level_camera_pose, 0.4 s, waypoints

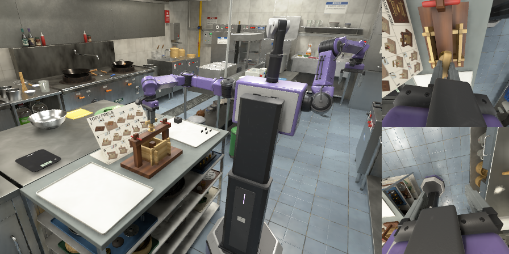R 990 347 1451, 0 100 0, 85 0 -52, 94. L -217 535 1254, 0 100 0, 69 0 -73, 17. Base. Camera 805, 1 42 91, 100 -2 0
R747587613500600500585500448094 L446634563500600500569500427017 B500500500

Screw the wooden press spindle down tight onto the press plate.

L446634563500600500569500427057
